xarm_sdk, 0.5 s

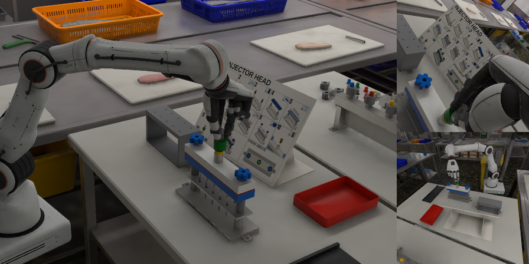R 480 -407 1106, 5 1 -100, 94 33 5, 1, tips 21 50 176, 34 69 177, 8 76 177, -14 61 79, -31 60 72. Base. Camera -518 -1332 1811, 62 63 -46, 72 -69 4
arm.set_servo_cartesian([480.4, -406.9, 1106.2, 177.0, 0.7, 109.4])
arm.set_gripper_position(6)
arm.move_thumb(21.0, 50.3, 176.0)
arm.move_index(34.0, 69.3, 177.4)
arm.move_middle(8.2, 75.8, 176.6)
arm.move_ring(-14.0, 61.0, 79.2)
arm.move_little(-31.1, 59.9, 72.4)
base.move(0.0, 0.0, 0.0)

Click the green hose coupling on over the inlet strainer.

arm.set_servo_cartesian([478.5, -406.8, 1104.3, 177.0, 0.8, 109.4])
arm.set_gripper_position(0)
arm.move_thumb(24.3, 77.1, 166.2)
arm.move_index(30.1, 59.3, 173.4)
arm.move_middle(7.6, 62.7, 169.6)
arm.move_ring(-14.4, 60.6, 79.2)
arm.move_little(-30.6, 59.9, 72.5)
